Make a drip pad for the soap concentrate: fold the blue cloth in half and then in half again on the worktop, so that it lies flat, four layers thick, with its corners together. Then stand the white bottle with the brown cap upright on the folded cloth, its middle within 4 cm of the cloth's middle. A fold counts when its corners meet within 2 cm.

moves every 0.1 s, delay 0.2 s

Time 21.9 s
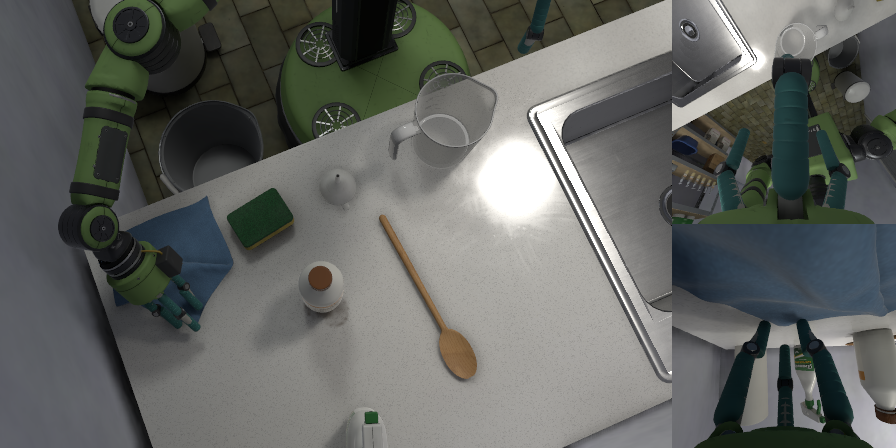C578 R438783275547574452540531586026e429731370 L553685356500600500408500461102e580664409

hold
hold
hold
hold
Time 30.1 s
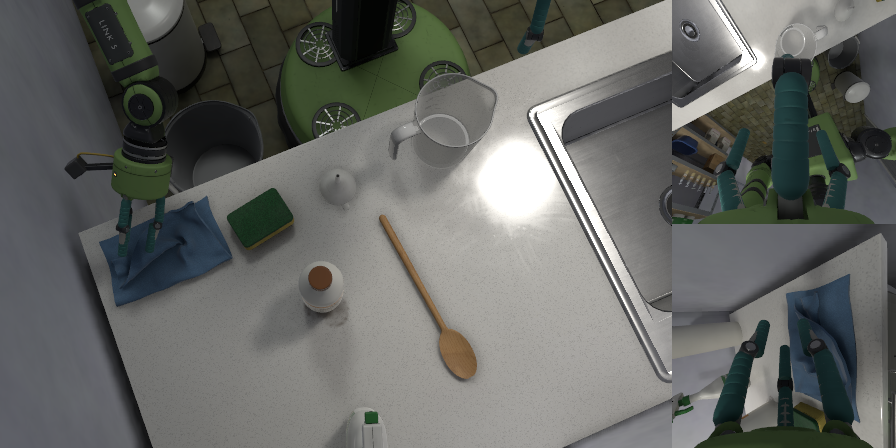C578 R417770299470563428444549567038e413705400 L553685356500600500408500461102e580663410

R487511478516526498500
R491508485511519499500
R494504492506512500500
hold
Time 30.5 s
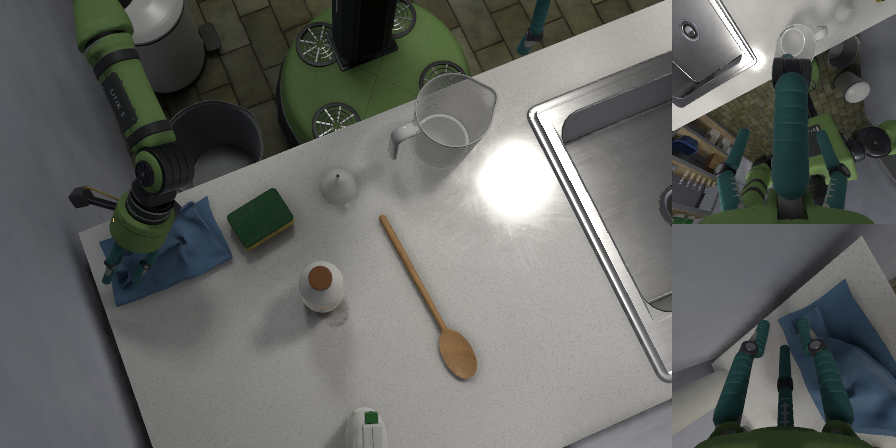C578 R413775291452576456471533590038e418722383 L552685355500600500408500461102e580663410

hold
hold
R499499500500500500500
hold
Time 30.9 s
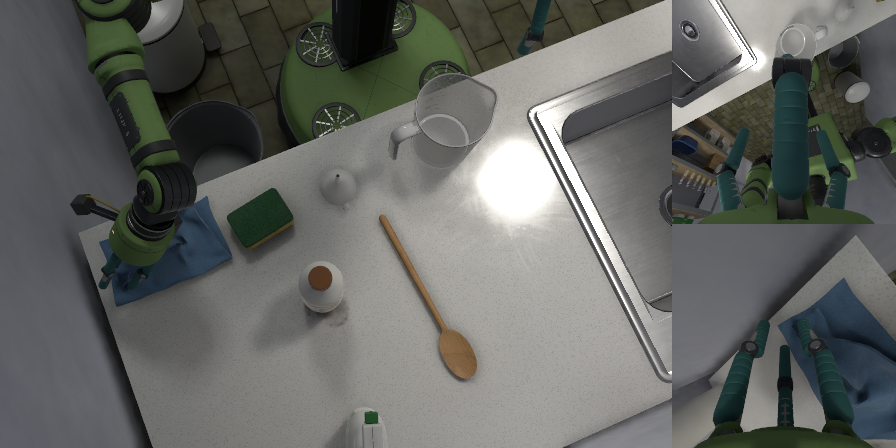C578 R412775290450576459474532591038e420725380 L553685356500600500408500461102e580663410

hold
R500508499
R500517499
R501521499
R501519499
hold
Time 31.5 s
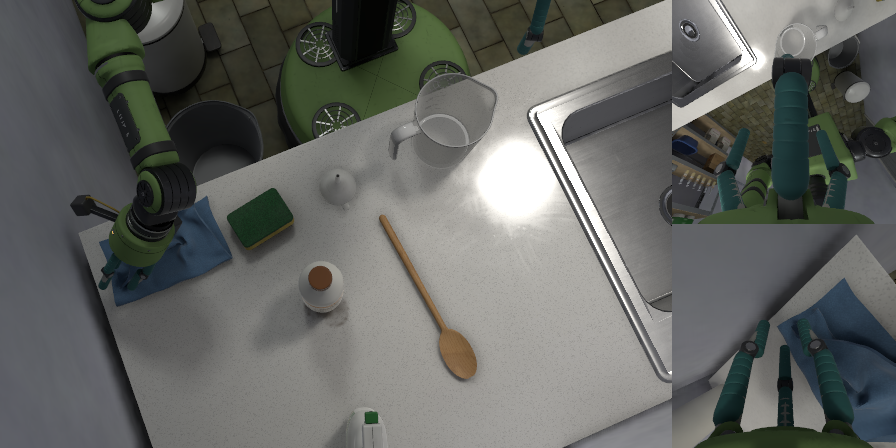C578 R412778290450577459474532591038e420726380 L553685356500600500408500461102e580663410

R500506500
hold
hold
hold
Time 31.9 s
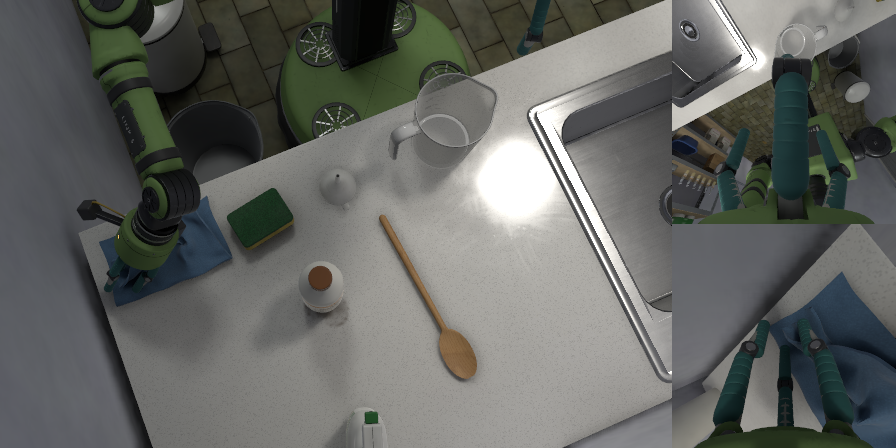C578 R412782290450577459474532591038e421727379 L552685356500600500408500461102e580663410

R500500500
hold
R500500501500500500490
R501501501500500500490
R502502502500500500490
R503503503500500500472
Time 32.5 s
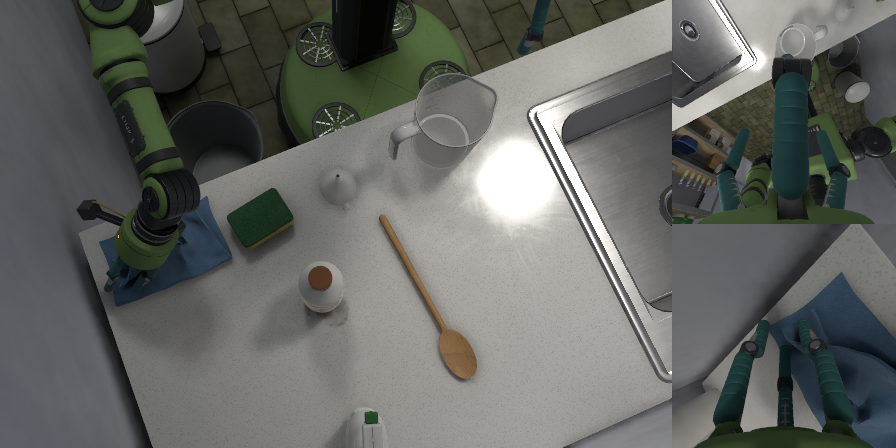C578 R412782290451577459474532591028e421727379 L552685356500600500408500461102e580663410

R504503503
hold
hold
hold
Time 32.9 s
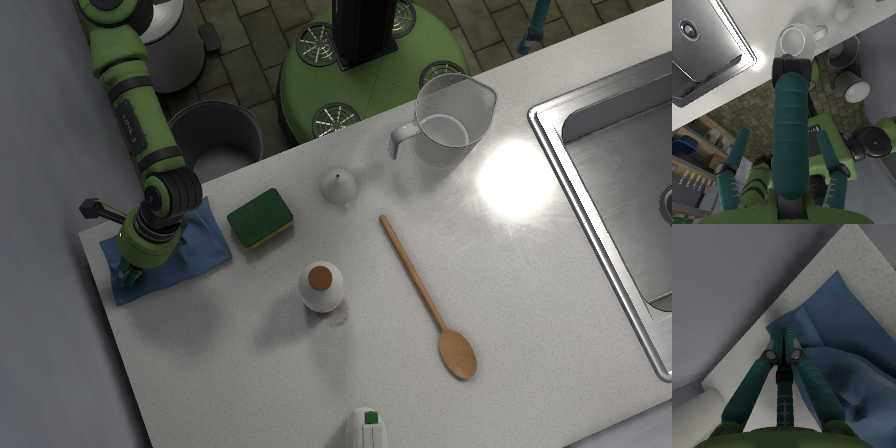C578 R413782291450577459474532591003e420726380 L552685355500600500408500461102e580663410

hold
hold
hold
hold
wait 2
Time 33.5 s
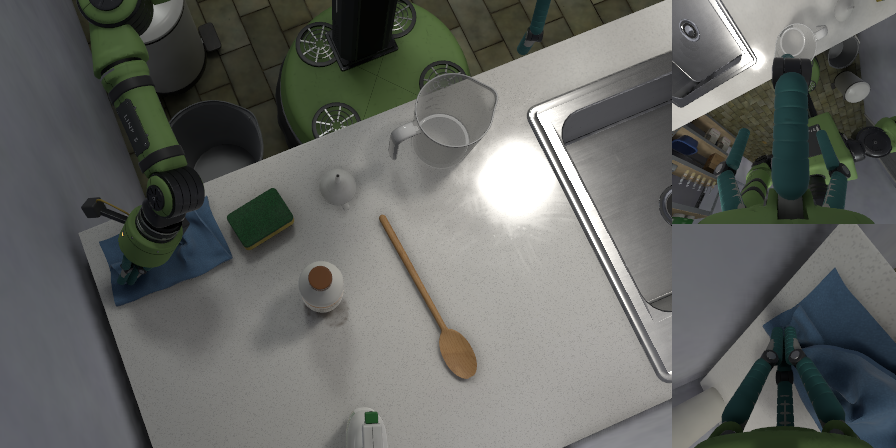C578 R413783291451577459474532591003e420727380 L552685356500600500408500461102e580663410

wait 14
R497493505500507500500
R494485510500515500500
R491482514499521500500
R490484516500524500500
R489490517500525500500
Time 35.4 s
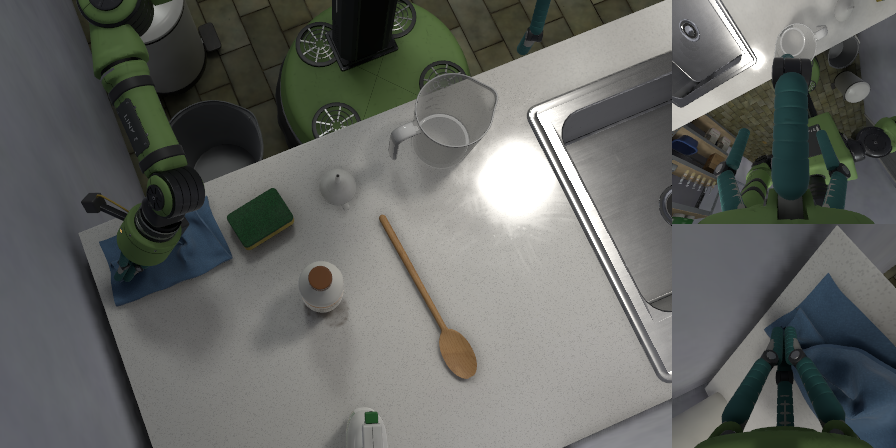C578 R412779294445577467488533594003e421727379 L552685356500600500408500461102e580663410

R489494516500525500500
R489499516500525500500
R489503516500525500500
R489507517500525500500
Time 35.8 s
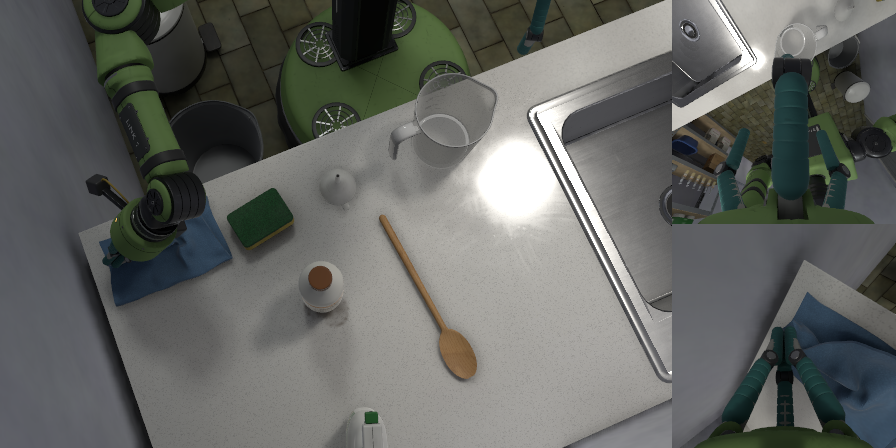C578 R408777298439577481511533594003e423729376 L552685356500600500408500461102e580663410

R490512517500525500500
R491516515501523500500
R492519513501520500500
R494514508500513501500
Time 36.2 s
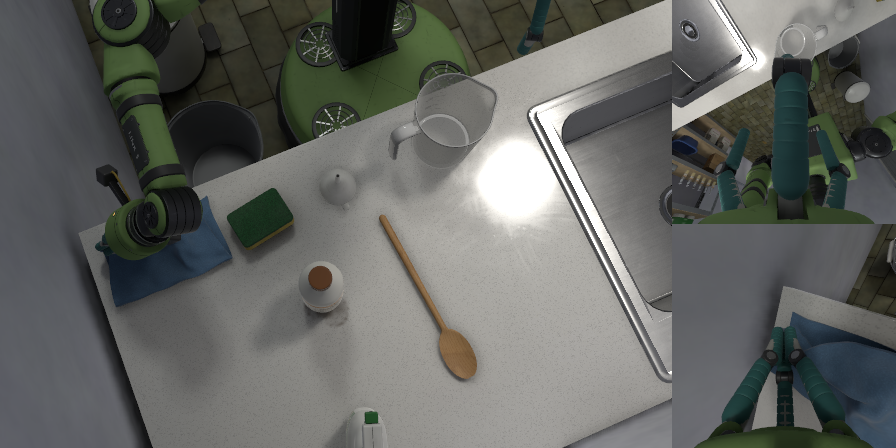C578 R405780304436577498536532587003e426732373 L552685356500600500408500461102e580663410

R497508505500507501500
hold
hold
hold
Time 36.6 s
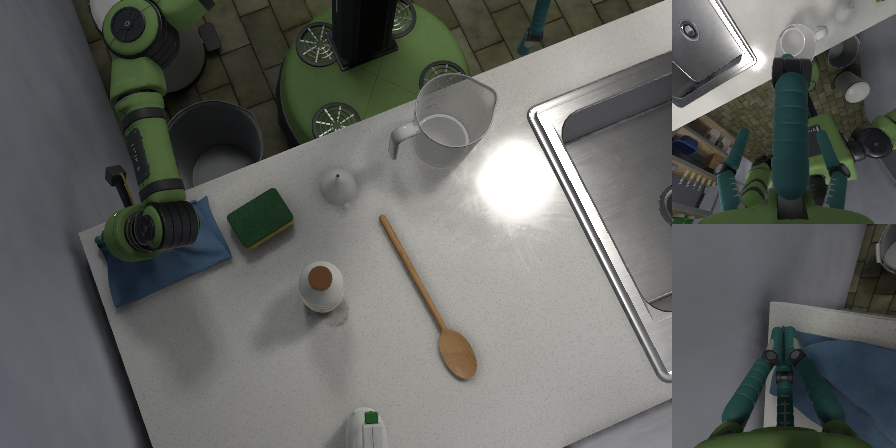C578 R404783306436576506546532583003e428735371 L552685355500600500408500461102e580663410

hold
hold
hold
hold
R500500500
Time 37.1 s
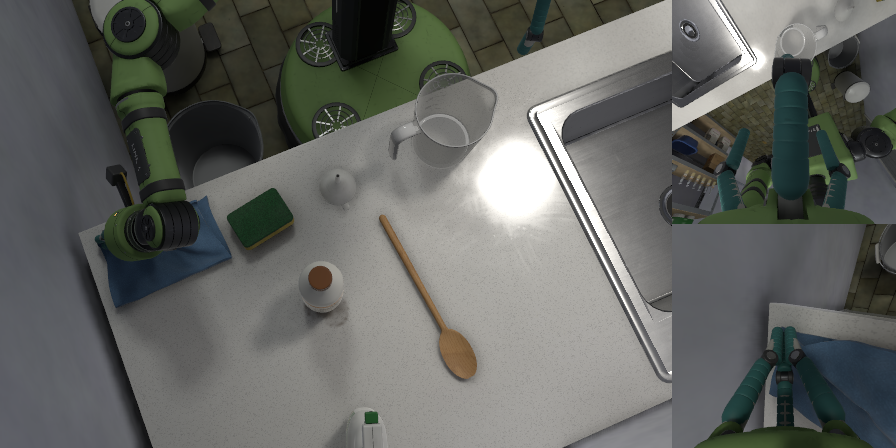C578 R404783306436576506546532583003e428735371 L552685356500600500408500461102e580663410

hold
hold
hold
hold
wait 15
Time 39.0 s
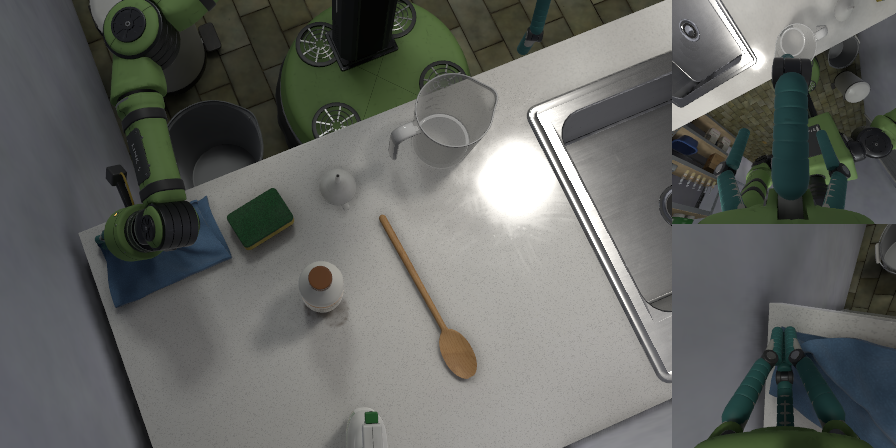C578 R404783306436576506546532583003e428735371 L552685356500600500408500461102e580663410

hold
hold
hold
hold
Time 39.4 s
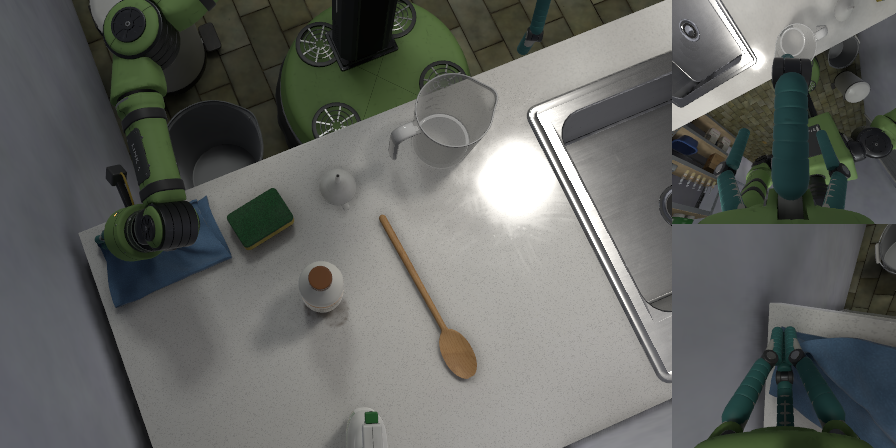C578 R404783306436576506546532583003e428735371 L552685356500600500408500461102e580663410

hold
hold
hold
hold
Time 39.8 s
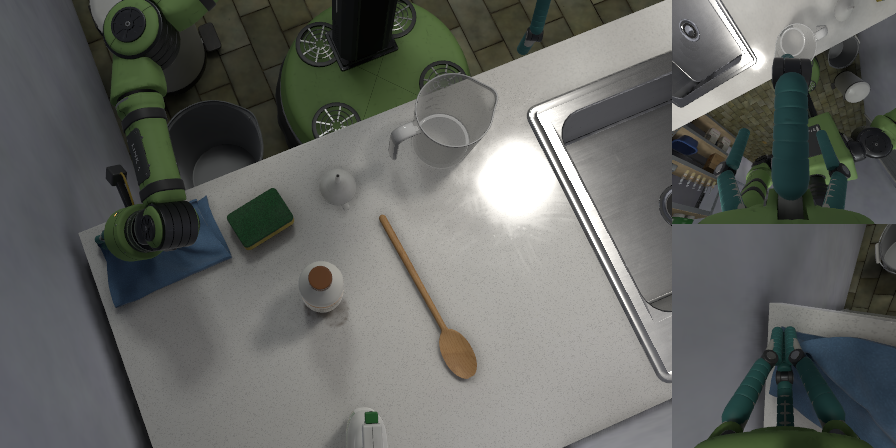C578 R404783306436576506546532583003e428735371 L552685356500600500408500461102e580663410

hold
hold
hold
hold
hold
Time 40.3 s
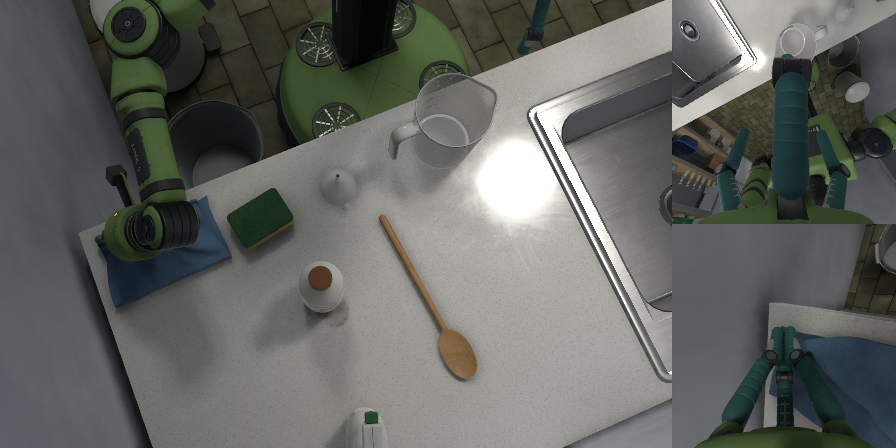C578 R404783306436576506546532583003e428735371 L552685356500600500408500461102e580663410

hold
hold
hold
hold
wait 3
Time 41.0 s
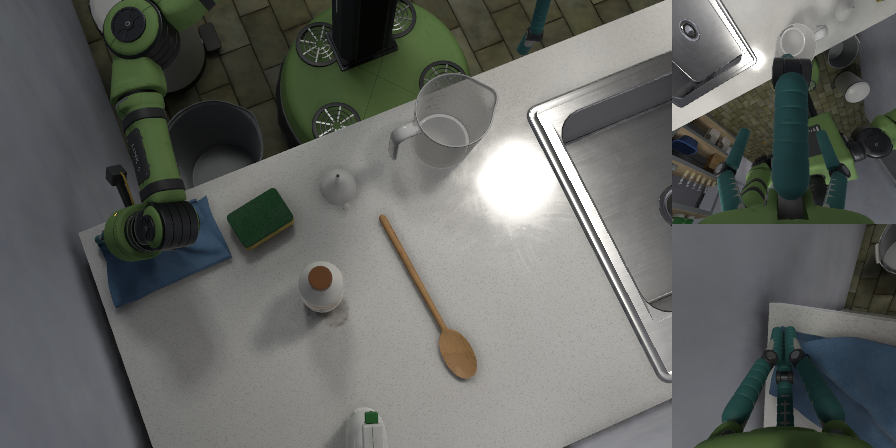C578 R404783306436576506546532583003e428735371 L552685356500600500408500461102e580663410

hold
hold
hold
hold
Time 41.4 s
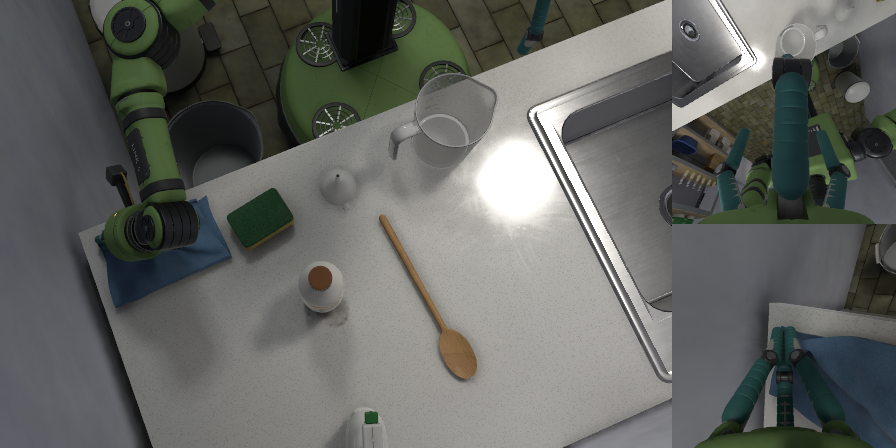C578 R404783306436576506546532583003e428735371 L552685356500600500408500461102e580663410

hold
hold
hold
hold
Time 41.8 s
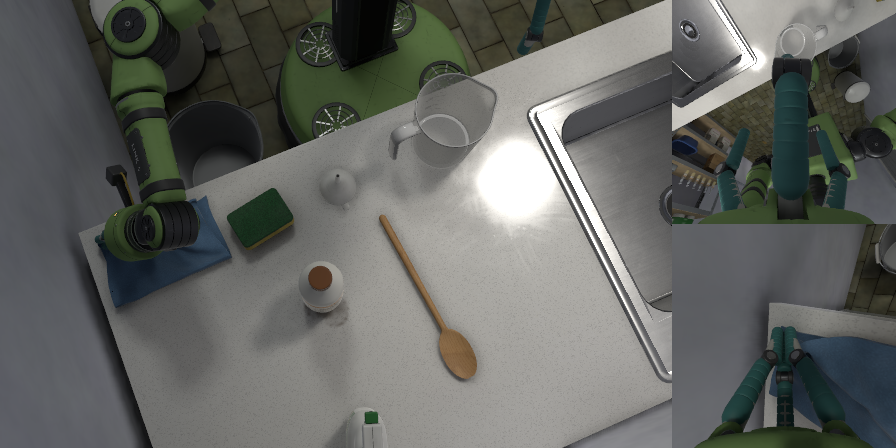C578 R404783306436576506546532583003e428735371 L552685356500600500408500461102e580663410

hold
hold
hold
hold
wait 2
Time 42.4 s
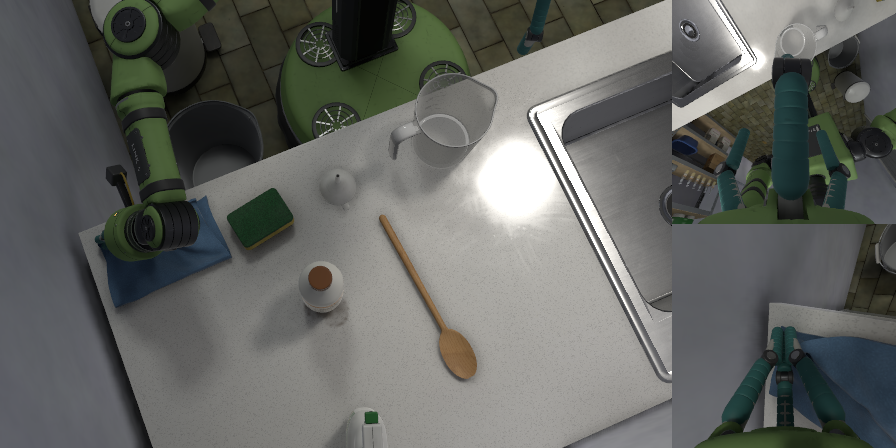C578 R404783306436576506546532583003e428735371 L552685356500600500408500461102e580663410

hold
hold
hold
hold
